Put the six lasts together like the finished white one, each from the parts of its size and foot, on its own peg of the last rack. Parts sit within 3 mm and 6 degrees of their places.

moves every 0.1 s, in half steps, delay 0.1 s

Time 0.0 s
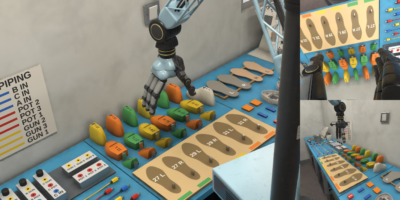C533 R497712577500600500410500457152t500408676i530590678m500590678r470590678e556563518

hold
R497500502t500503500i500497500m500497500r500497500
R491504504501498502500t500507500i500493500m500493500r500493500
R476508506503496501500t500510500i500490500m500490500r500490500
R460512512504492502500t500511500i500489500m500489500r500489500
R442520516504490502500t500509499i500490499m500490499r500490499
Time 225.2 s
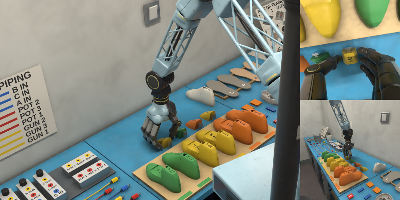C533 R486767591497600499412497453057t500461676i530533678m500541678r470544678e536600553

R502500499t500512500i500491500m500490500
Ri500493501m500491500
Ri500493501m500491500
Ri500492500m500491500
Rt500507499i500491500m500491500
Rt500510497i500491499m500491499
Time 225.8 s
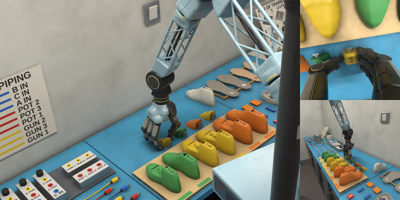C533 R487767591497600499412497453040t500470677i530526679m500533679r470544678e536599553

Rt500514497i500491499m500490499
Rt500517495
Rt500520493
Rt500522492
hold
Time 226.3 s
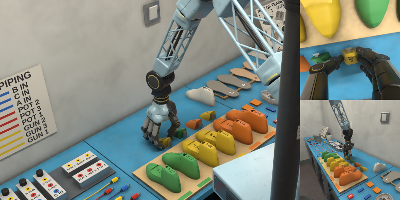C533 R487767591497600499412496453037t500471677i530525681m500532680r470544678e536599553

hold
R500496500
R499490498
R499486498502500499500
R500484500
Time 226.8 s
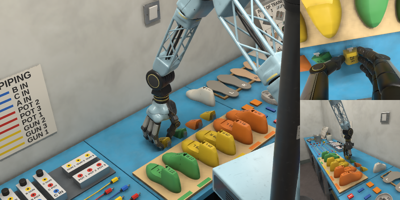C533 R487765591497600499412496453037t500475675i530528682m500535681r470544678e536599552

R500488500
hold
hold
hold
R500492500
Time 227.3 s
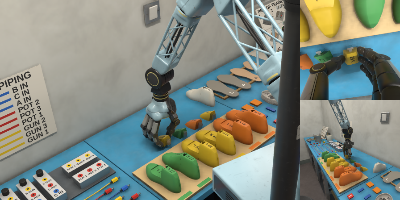C533 R486763591497600499412497453037t500475675i530528682m500535681r470544678e537597551

R502484499
R503472501498500501500
R503462501
R503448501497502502500
R509440499
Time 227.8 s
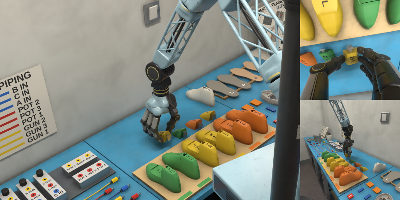C533 R487757591497600498412496453037t500475675i530528682m500535681r470544678e539593549

R536442500498502504500
R563452502496502505500
R584468505495502503500
R593484504495502503500
R597490502495502503500
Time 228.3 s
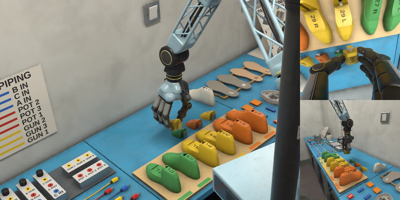C533 R501744591493600496411492455037t500475675i530528682m500535681r470544678e554583546

R600488500495502503500
R598488496497502502500
R592494491497502502500
R579498482497502502500
R569502474497502502500
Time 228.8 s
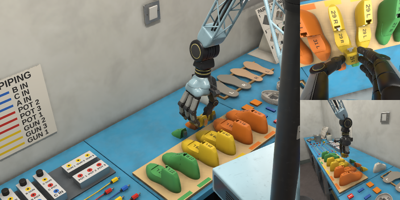C533 R526742590490599493411488457037t500475675i530528682m500535681r470544678e574578545

R553504471497502502500
R537504473
R526502481498500501500
R517502486
R510500493
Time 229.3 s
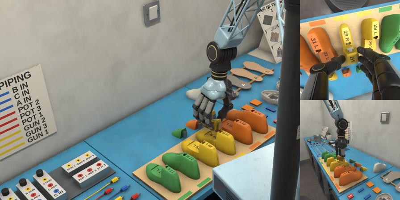C533 R538743583488599492410486458037t500475675i530528682m500535681r470544678e583575543

R503500498
hold
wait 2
R499502498
R499504498
R499506498
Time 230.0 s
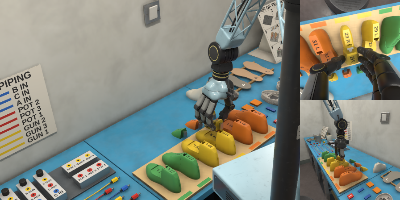C533 R538743583488599492410486458037t500475675i530528682m500535681r470544678e584575543

R500506500498502501500
hold
R500500500500500500500
hold
hold
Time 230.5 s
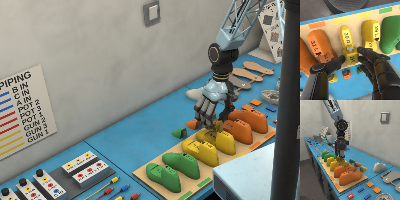C533 R538744582488599491410485459037t500475675i530528682m500535681r470544678e584576544

hold
R503500501
R503502501
hold
R500502500
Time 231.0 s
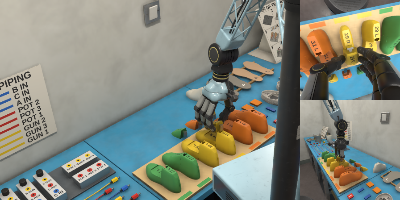C533 R538745582488599491410486458037t500475675i530528682m500535681r470544678e584576544

R500502500
R500504500
R500504500
R502504499
hold
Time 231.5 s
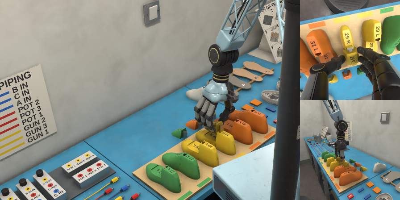C533 R538745582488599491410486458037t500475675i530528682m500535681r470544678e584577544

hold
R499500498
hold
hold
R502504499
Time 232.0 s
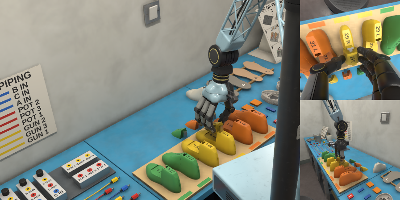C533 R538746582488599491410486458036t500475675i530529682m500535681r470544678e584577545

R501506497
R501510497
R501512497
R503514498
R503514498
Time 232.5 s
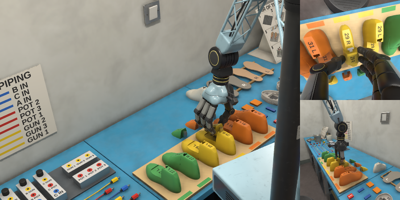C533 R538748582488599491410485458036t500476675i530529682m500535681r470544678e583578546

R502512499
R502510499
R501508497
hold
hold
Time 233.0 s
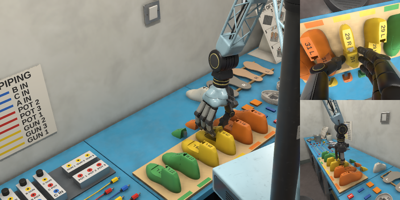C533 R538751582488599491410485459036t500476675i530529682m500536681r470544678e583580548

hold
R503504498
R502510496
R501514497
R501514497
R503512498
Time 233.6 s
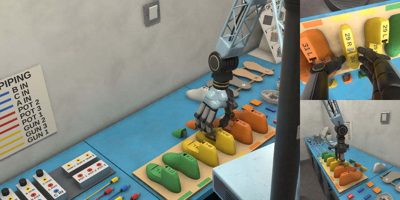C533 R538753582488599491410485459036t500476675i530529682m500536681r470544678e582581549

R503510498
R501512497
R501512497
hold
Rt500496501
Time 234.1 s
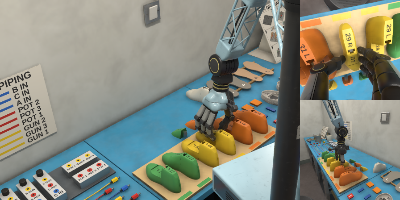C533 R538755582488599491410485459036t500476675i530529682m500536681r470544678e582583551

Rt500494502
Rt500492503
Rt500493503
R503502498t500498502m500490498
R505498497t500504500i499491498
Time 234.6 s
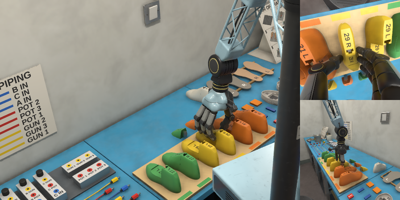C533 R538755582488599491410485459041t500467678i530525681m500531680r470544678e581583551

hold
hold
hold
Rt500485499i500507500m500510500
Rt500486499i500508500
Rt500486499
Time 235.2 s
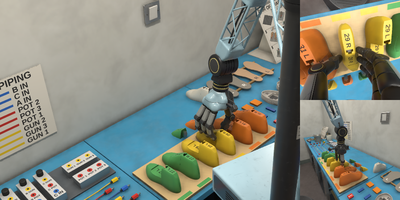C533 R538755582488599491410485459047t500463678i530526681m500533680r470544678e582583551

Rt500494499i500504499
Rt500502499i500500498m500500499
Rt500506499i500500498
Rt500507499i500499498m500499498
Ri500500499
hold
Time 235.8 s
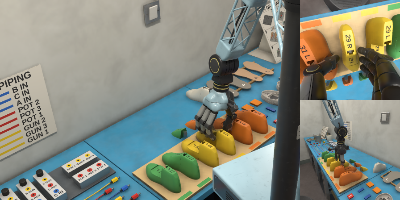C533 R539755582488599491410486458057t500458677i530530679m500538679r470544678e582583551

hold
R499494503
R499484503
R501470502
R499458503
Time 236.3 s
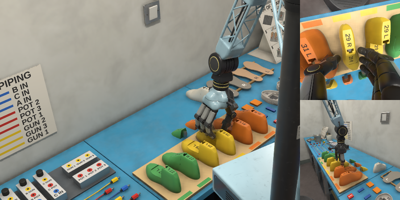C533 R539753582488599491410485458054t500460676i530530679m500538678r470544678e582582550

R489448509
R476448518
R451470532502500499500t500501500
R428494544502498496500
R415508553504498495500
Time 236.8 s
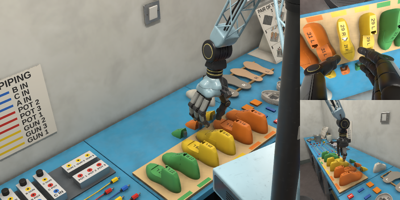C533 R531742587489599492410486458054t500460676i530530679m500538678r470544678e582576544

R415508553504498495500
R414506551505498497500
R415512548505496497500
R428528540505496497500
R445540533505498497500
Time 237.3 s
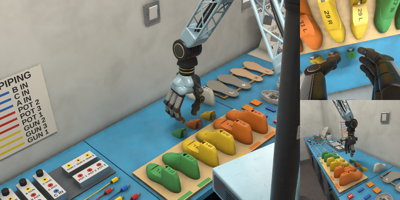C533 R509745601493600495411491455054t500461676i530530679m500538678r470544678e565585551

R469546522505498497500
R483544511505498497500
R495532503505498497500
R498520501505498497500
hold
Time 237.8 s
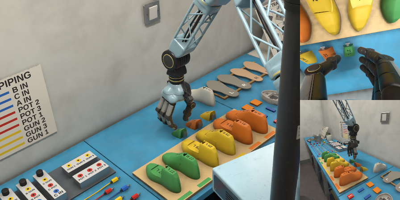C533 R502755606497600498412496453054t500461676i530530679m500538678r470544678e554594556

hold
R503500501
hold
hold
R500504500
R499508498
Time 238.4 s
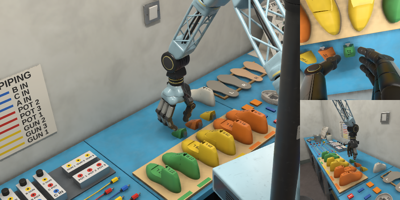C533 R502756605497600499412497453054t500461676i530530679m500538678r470544678e552594556

R500516500
R502522499
R502526499
R500526500
R500526500
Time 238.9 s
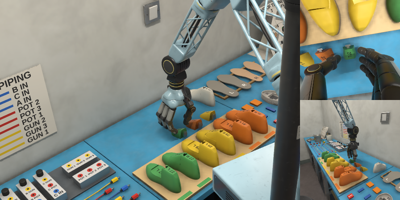C533 R503761605497600499412497453054t500461676i530530679m500538678r470544678e551597558

R499526498
R499520498
R500512500
hold
hold
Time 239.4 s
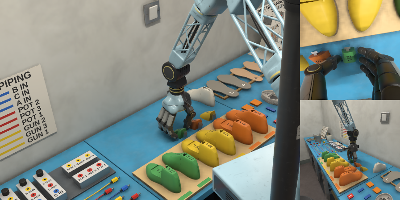C533 R502767605497600499412497453054t500461676i530530679m500538678r470544678e549601560

hold
Rt500512500i500494502m500493501
hold
Ri500493501m500492501
Ri500490499m500491500
Rt500505499i500489498m500491499
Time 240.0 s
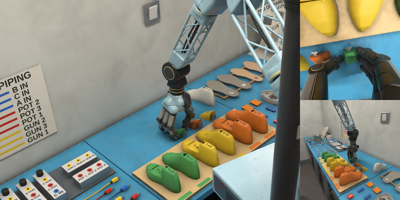C533 R502767605497600499412497453037t500471677i530525680m500531679r470544678e549601560

Rt500507498m500490499
Rt500510497
Rt500513496
Rt500516495
Rt500518494
hold
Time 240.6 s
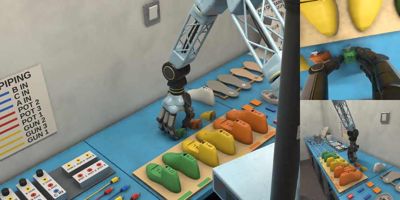C533 R502767605497600499412497453034t500471676i530523681m500528680r470544678e549601560

hold
R500496500
R500490500
R500484500
R500482500
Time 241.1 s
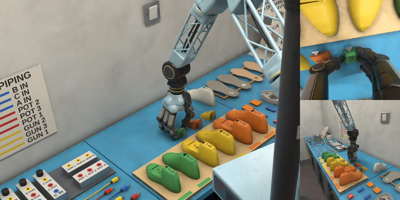C533 R503766605497600499412497453033t500474676i530525681m500530681r470544678e550601560

R500488500
hold
hold
R500492500
R500484500500502500500e498488489
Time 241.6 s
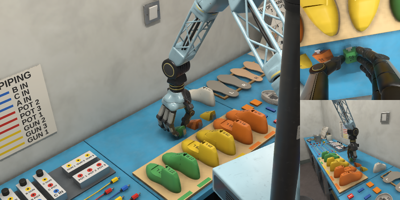C533 R503763605497600499412497453033t500474676i530525681m500531681r470544678e550599559

R500472500
R500462500
R500448500499500503500
R498438494499502503500
R486442471498502501500
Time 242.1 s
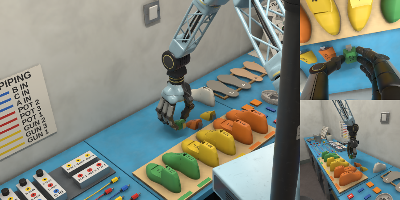C533 R502753605496600499411496454033t500474676i530525681m500531681r470544678e552593555

R473454444498502501500
R464474423498502501500
R464486416497502502500
R462494412497502502500
R461494411
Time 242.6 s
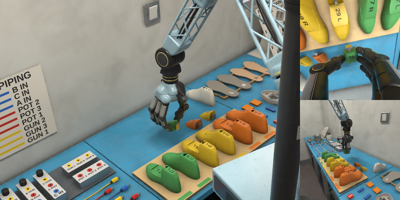C533 R495745588494600498410494456033t500474676i530525681m500531681r470544678e551583545

R461492411499502503500
R463492414498502504500
R462494412497502502500
R461496411498502501500
R467498409498502501500
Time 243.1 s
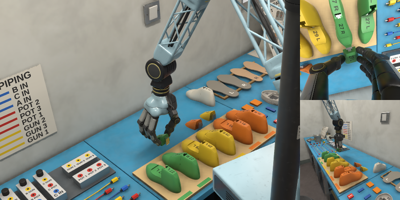C533 R484743564492600497410492458033t500474675i530525681m500531681r470544678e544577534

R481498412497502502500
R495500422498502504500
R506502432
R509502444498502501500
R512502456
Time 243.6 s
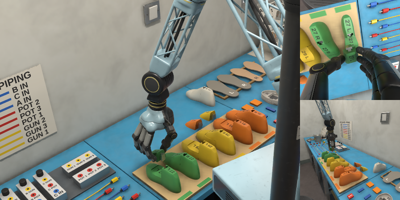C533 R481743543490599497409490460033t500474675i530525681m500531681r470544678e538573524

R509502470
R507502481498500501500
R503500491
hold
hold
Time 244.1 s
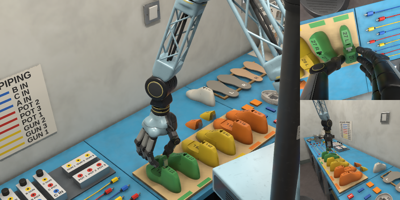C533 R483744537490599496409489460033t500474675i530525681m500531681r470544678e538571522

hold
R500502500
hold
R500502500501500502500
R502502499
hold
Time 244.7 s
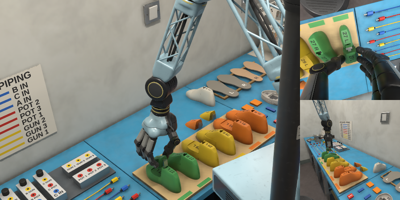C533 R483744537489599496409488460033t500474675i530525681m500531681r470544678e538571522

hold
R500500500
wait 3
R501502502
hold
R500502500
R500504500
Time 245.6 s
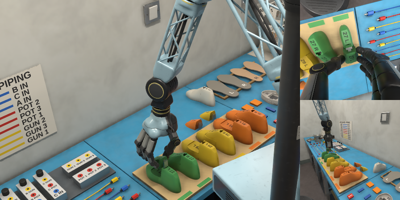C533 R483745537489599496409488460033t500474675i530525681m500531681r470544678e538572522

R500504500
R500504500
hold
R500504500
R500504500
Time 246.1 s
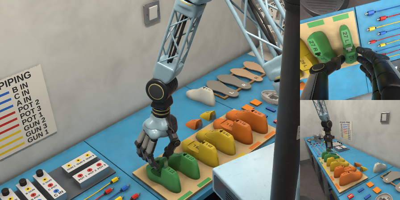C533 R483746537489599496409488460033t500474675i530525681m500531681r470544678e537572523

hold
hold
R501504497501500502500
R501508497
R502510499501500502500
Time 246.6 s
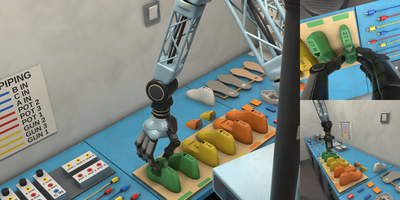C533 R483746537489599496409488460033t500474675i530525681m500531681r470544678e536573523

R500510500
R500510500
R500512500
R502512499
R502510499
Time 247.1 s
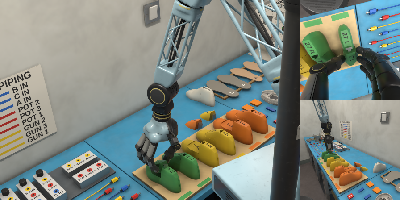C533 R483750537488599497409488460033t500474675i530525681m500531681r470544678e534575524

R500506500
hold
hold
hold
R502504499
R502510499
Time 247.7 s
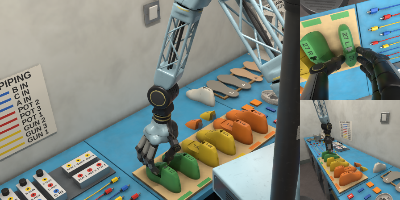C533 R483751537488599497409488460033t500474675i530525681m500531681r470544678e533576525

R500512500
R500510500
R500510500
R500510500
R500512500
